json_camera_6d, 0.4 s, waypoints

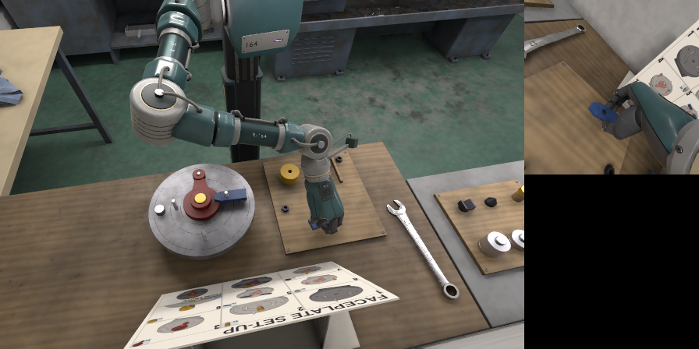R 158 114 761, -2 58 81, 39 76 -53, 23, tips 15 27 124, 24 65 125, 7 65 125, -9 40 58, -21 40 53. Base. Camera 734, 2 -58 -82
{"arm": {"position": [0.158, 0.114, 0.761], "rotation": [0.922, -0.301, 0.242, 0.386, 0.758, -0.527], "gripper": 0.023, "thumb": [0.015, 0.027, 0.124], "index": [0.024, 0.065, 0.125], "middle": [0.007, 0.065, 0.125], "ring": [-0.009, 0.040, 0.058], "little": [-0.021, 0.040, 0.053]}, "base": [0.000, 0.000, 0.000]}

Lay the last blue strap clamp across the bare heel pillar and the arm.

{"arm": {"position": [0.102, 0.083, 0.719], "rotation": [0.936, -0.274, 0.221, 0.352, 0.767, -0.536], "gripper": 0.008, "thumb": [0.017, 0.044, 0.119], "index": [0.023, 0.057, 0.123], "middle": [0.006, 0.057, 0.122], "ring": [-0.010, 0.041, 0.057], "little": [-0.021, 0.041, 0.052]}, "base": [0.000, 0.000, 0.000]}
